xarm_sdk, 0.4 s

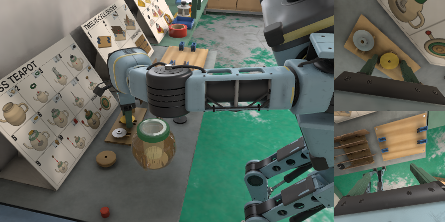R 434 -342 1073, 0 0 -100, 0 -100 0, 110. L 594 97 824, 0 0 -100, 50 -87 0, 63. Base. Camera 283 830 1409, 19 -79 -58, -97 -23 0
right.set_servo_cartesian([433.9, -341.9, 1072.5, -180.0, 0.0, 0.0])
right.set_gripper_position(850)
left.set_servo_cartesian([594.1, 97.0, 823.6, 179.9, 0.0, 29.9])
left.set_gripper_position(484)
base.move(0.0, 0.0, 0.0)

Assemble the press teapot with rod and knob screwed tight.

left.set_servo_cartesian([594.0, 97.1, 826.5, 179.9, -0.1, 29.9])
left.set_gripper_position(346)
base.move(-0.2, 0.2, 0.0)
